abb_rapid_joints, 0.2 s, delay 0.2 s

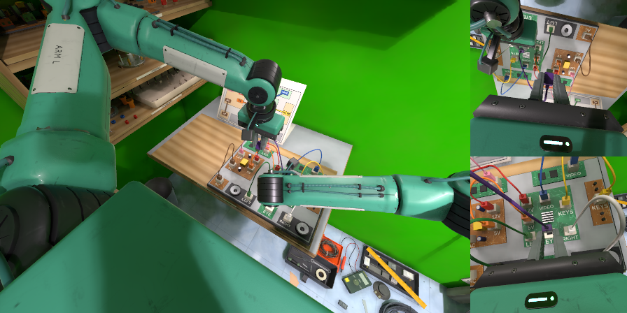R joints 81 2 -112 105 39 -86 -64, 504 92 114, 61 -1 -80, -1 -100 1, 17. L joints 117 46 -116 125 94 -72 75, 490 189 299, 14 0 -99, 2 100 0, 17. Torso joints 757. Base. Head 32 50. Camera 122 43 703, 54 34 -77, 53 -85 0
T_ROB_R: MoveAbsJ [80.6,1.8,-112.1,105.4,39.1,-86.4,-64.3], vmax, fine, tool0;
T_ROB_R: g_MoveTo 16.9;
T_ROB_L: MoveAbsJ [117.0,45.9,-116.3,125.1,93.5,-72.4,74.8], vmax, fine, tool0;
T_ROB_L: g_MoveTo 17.0;
Set_torso [756.9];
Set_base [0.0,0.0,0.0];
Set_head [32.1,49.8];

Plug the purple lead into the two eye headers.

T_ROB_R: MoveAbsJ [78.7,1.5,-113.8,103.6,37.2,-84.9,-63.9], vmax, fine, tool0;
T_ROB_R: g_MoveTo 0.0;
T_ROB_L: MoveAbsJ [114.3,47.4,-119.1,125.7,87.5,-69.6,75.4], vmax, fine, tool0;
T_ROB_L: g_MoveTo 0.1;
Set_base [0.1,-0.1,0.0];
Set_head [32.1,49.7];
